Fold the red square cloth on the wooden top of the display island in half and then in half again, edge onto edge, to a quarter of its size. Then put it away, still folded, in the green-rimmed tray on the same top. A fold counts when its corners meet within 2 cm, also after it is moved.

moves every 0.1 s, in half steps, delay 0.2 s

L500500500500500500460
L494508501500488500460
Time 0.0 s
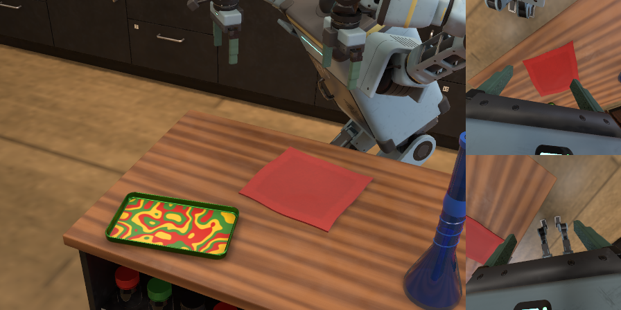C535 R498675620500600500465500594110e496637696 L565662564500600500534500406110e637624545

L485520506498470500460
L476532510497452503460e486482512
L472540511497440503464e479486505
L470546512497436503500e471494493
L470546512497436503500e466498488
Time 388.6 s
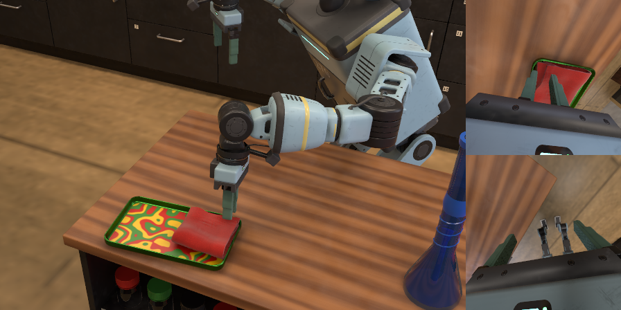C535 R498675620500600500465500594110e496638696 L501712500496598481473481406024e579666522

L488482501e484498508
Le497502503
hold
hold
L501492512496500501506
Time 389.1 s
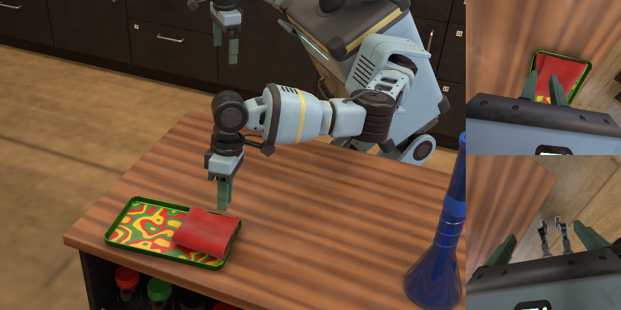C535 R498675620500600500465500594110e496638696 L499707500496599484473484405024e575664524

L502484524493498504516
L505480542491498504500
L506482554488500503507
L504488555490500502500e510496498
L502492547492500502500e499516496
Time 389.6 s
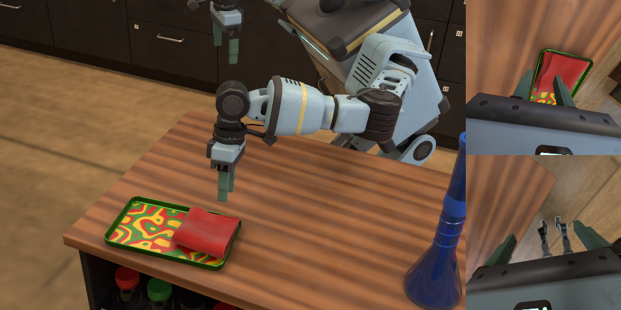C535 R498675620500600500465500594110e496638696 L500703507495598479474478406046e578663523

L501498527
L500500508
hold
hold
L491502480502502500489
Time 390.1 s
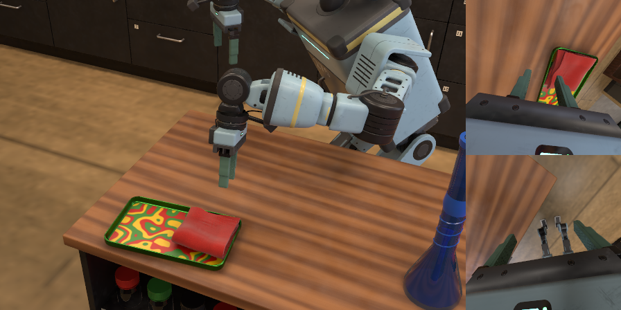C535 R498675620500600500465500594110e496637696 L500702515494596474474473407046e579664522

L481508459506502499476
L472516441510500498500
L466522432510500498483
L467526434510500498500
L468532438510500498500
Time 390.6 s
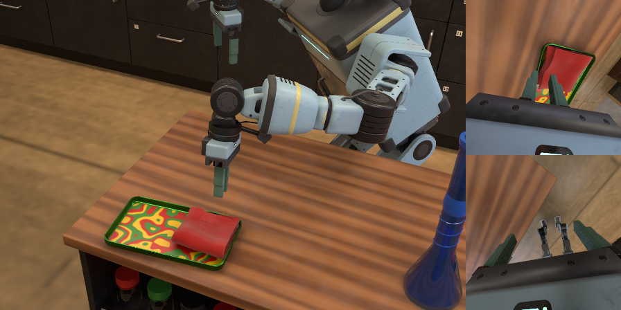C535 R498675620500600500465500594110e496637696 L495705503495598480473479406014e572665525

L475536451508500498500e445522528
L483540465506500499500
L491532480
L496518491500500500500
L500512498
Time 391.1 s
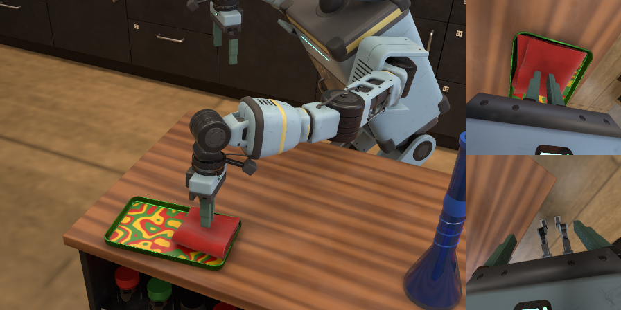C535 R498675620500600500465500594110e496638696 L489714492497599488473487405014e560669532

L500510500500500500497
hold
hold
hold
hold
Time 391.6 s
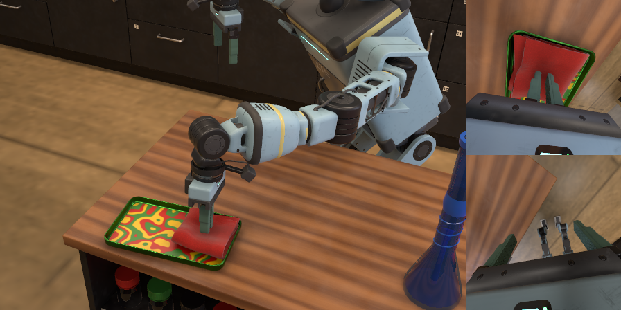C535 R498675620500600500465500594110e496638696 L489716492497599487473487405011e560670532

hold
L500504500500500500503
hold
L498504500
L492504502498500500497
L488502503
L486502503498500500500
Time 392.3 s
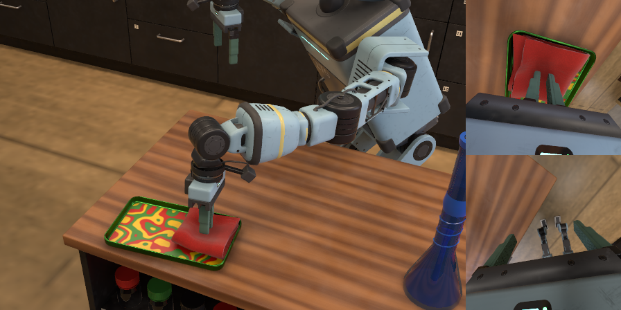C535 R498675620500600500465500594110e496638696 L488717492496599487473487405011e559670532

L487502505498500500500
L488502503
hold
L496502501500500500503
L500502500
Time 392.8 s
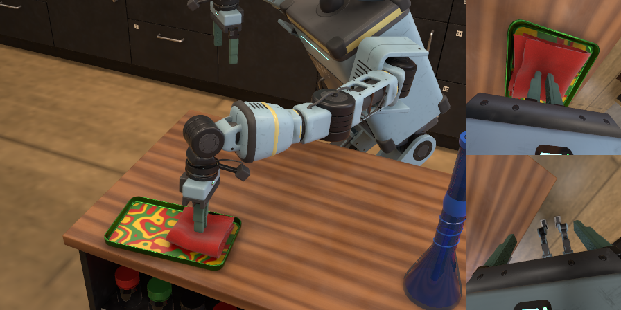C535 R498675620500600500465500594110e496638696 L485716493496599486473485405011e556670534

hold
hold
hold
hold
hold
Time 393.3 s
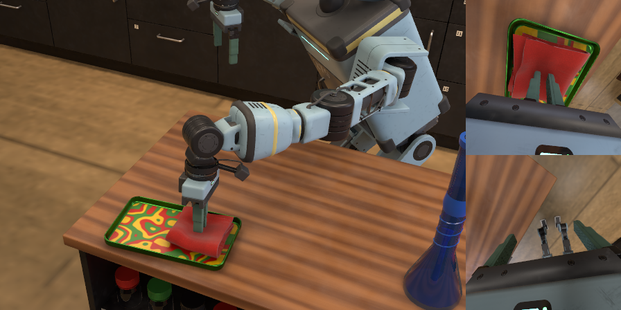C535 R498675620500600500465500594110e496638696 L485716493496599486473485405014e556670534

hold
L500500500
L500494500498500499503
L500486500
L502480501500500500508
L515472509
L529464515500500500506
L541468516502500500500
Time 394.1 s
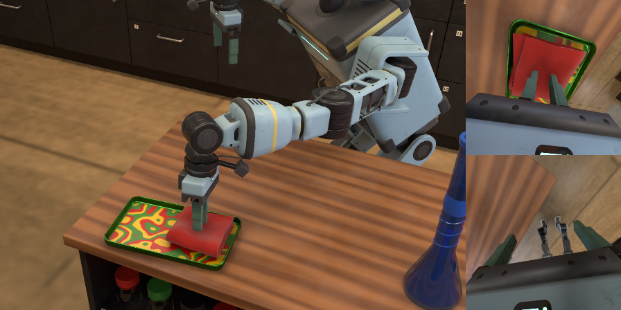C535 R498675620500600500465500594110e496638696 L486714493497599485473485405024e556669534

L545478515504500499500e558498467
L531490509504500499500
hold
L500500502
hold
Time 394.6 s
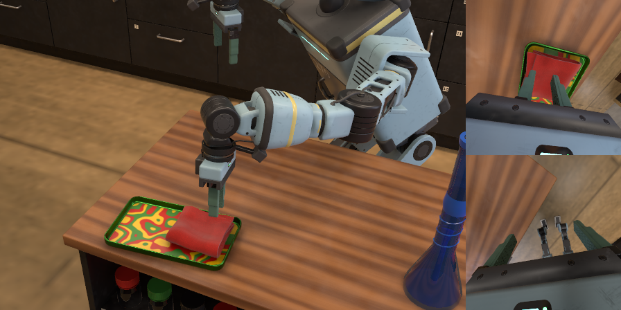C535 R498675620500600500465500594110e496638696 L495707497497599486473486405030e569666527

hold
L505496511499500502506
L512490524497500503514
L524486539492500502500
L530486552490500502506
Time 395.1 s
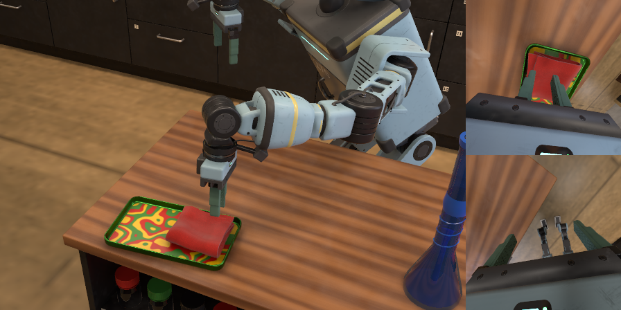C535 R498675620500600500465500594110e496638696 L496707499496599486473485405041e572666525

L530490552492500502500
L526494545494500501500
L515498527496500501500
Le505510497
L500500502
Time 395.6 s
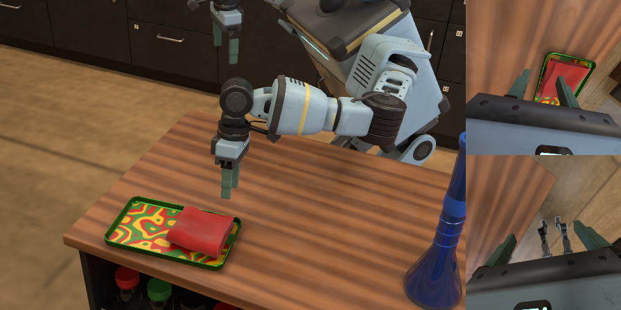C535 R498675620500600500465500594110e496638696 L502704510495598479473478406050e581665522

hold
L497502497502500500489
L493508481508500498500
L489516466515500496485
L488526452521498495500
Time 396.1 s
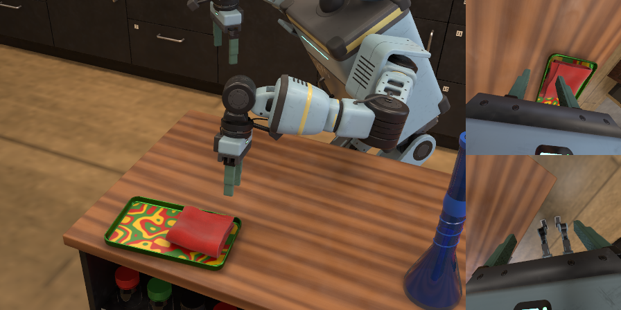C535 R498675620500600500465500594110e496638696 L503704510495598479473478406039e580666521

L489534447525498494496
L491530457523500494500
L493524473519500495500
L497520486514500497500
L498520492510500498500
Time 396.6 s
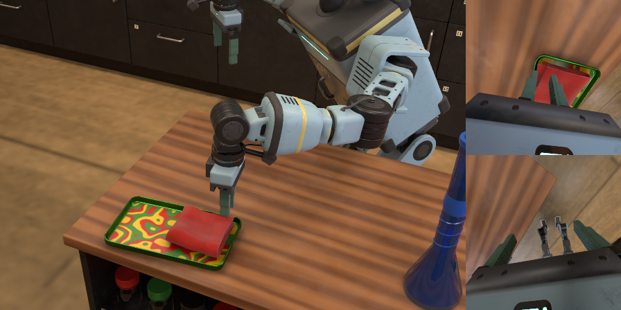C535 R498675620500600500465500594110e496638696 L500711499500600500473500404024e570669525

Re500500500 L499518496e491498504
L500516500e500494500
L500510500500500500500
L500510500
L500508500
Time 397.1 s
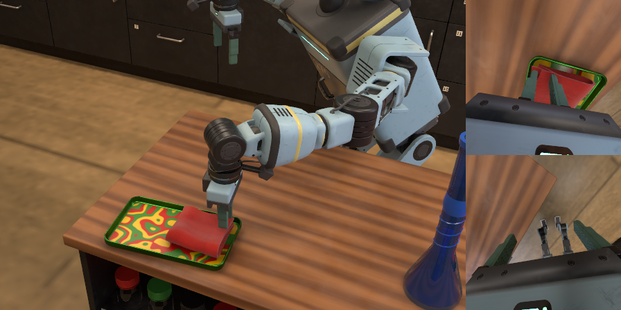C535 R498675620500600500465500594110e496638696 L499716498501600506473506404024e568669527

hold
hold
L500504502501500498504
L503504503503502497500
L500504502498502500500
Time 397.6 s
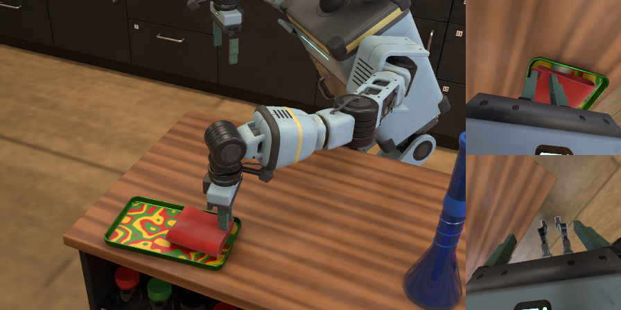C535 R498675620500600500465500594110e496638696 L499717498501600506473506404024e568669527

L500504500492500502500
L500504500490500502500
L500504502490500502500
hold
L500502500498500500500
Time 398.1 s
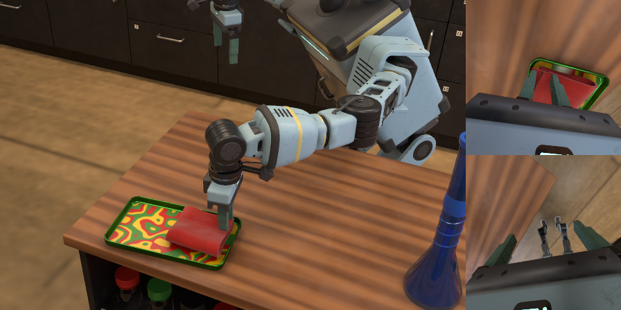C535 R498675620500600500465500594110e496638696 L499717498501600502473502404028e571669525

hold
hold
L500500498506500499496
L499500496510500498492
L499502496508500498500
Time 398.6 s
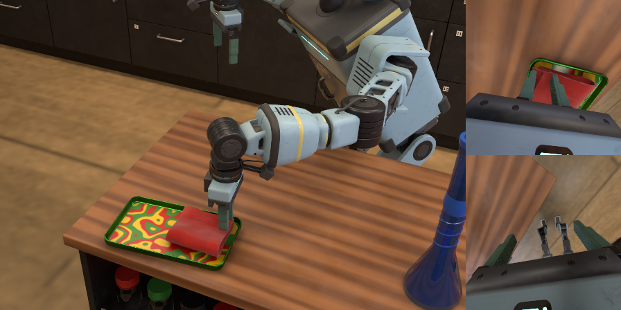C535 R498675620500600500465500594110e496638696 L499717498500600501473501404024e571669525

L499502496504500499497
hold
L499502496498500500496
L499502496496500501500
L499502496496500501500
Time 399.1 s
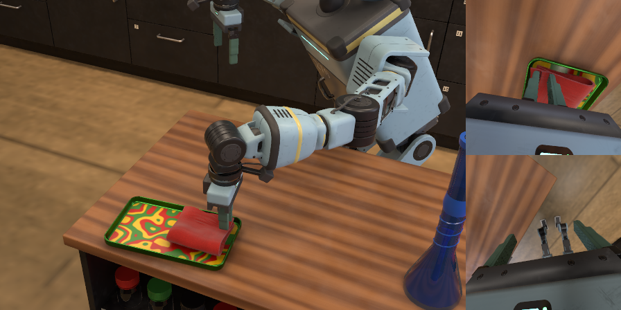C535 R498675620500600500465500594110e496638696 L499717497501600504473504404014e569669526

hold
L500502498498500500500
hold
hold
L501500496498500500496
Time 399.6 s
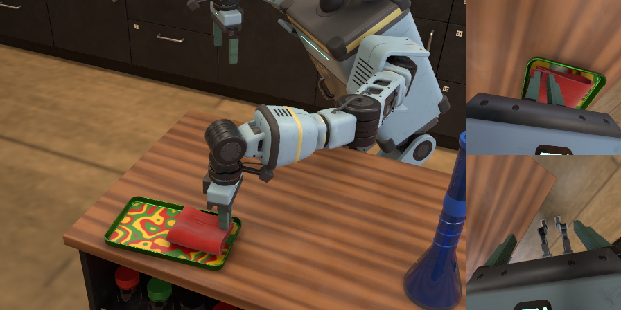C535 R498675620500600500465500594110e496638696 L499717497500600502473502404014e569669526

L500498494496500501493
L499498494496500501500
L499496496496500501493
L499496496
L499496496498500500495
hold
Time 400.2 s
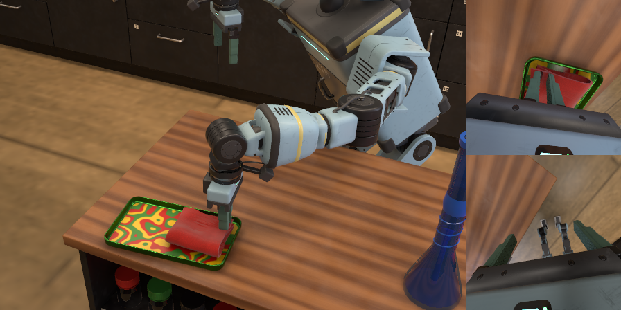C535 R498675620500600500465500594110e496638696 L499716496500600499473499404009e570668526

L500500500
hold
hold
L500502500500500500490
hold
L500500498
